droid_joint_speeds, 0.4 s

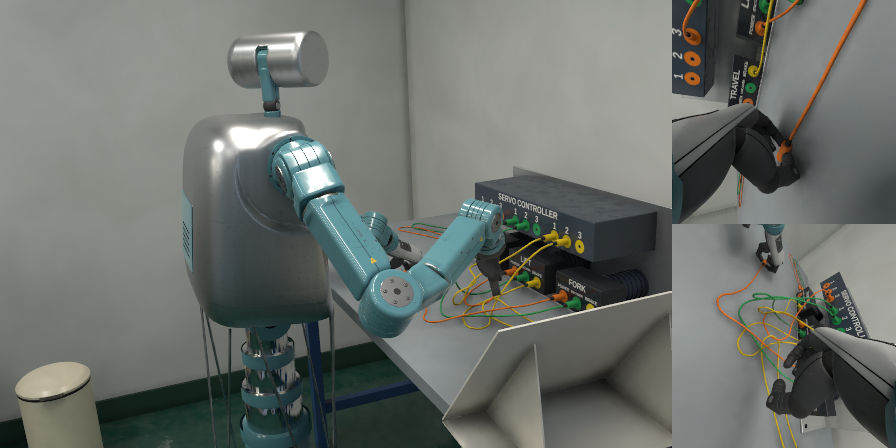R joints 18 46 -11 119 61 -73 -36, 453 -267 110, 23 -12 -97, 48 88 0, 12, tips 17 28 106, 17 66 108, 6 43 74. L joints 26 26 -55 111 -15 -92 36, 442 189 0, 7 49 -87, -99 14 0, 5, tips 18 -32 107, 18 -59 108, 7 -44 74. Torso joints 318. Base. Camera -268 -1443 653, 29 92 -26, 94 -32 -7

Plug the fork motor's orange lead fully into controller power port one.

[0.00, 0.00, 0.00, 0.00, 0.00, 0.00, 0.00, 0.88, 0.000, 0.000, 0.000, 0.000, 0.000, 0.000, 0.000, 0.000, 0.000, 0.00, 0.00, 0.00, 0.00, 0.00, 0.00, 0.00, 0.98, 0.000, -0.005, -0.004, 0.001, 0.003, -0.004, 0.000, 0.000, -0.008, 0.000, 0.000, 0.000, 0.000]
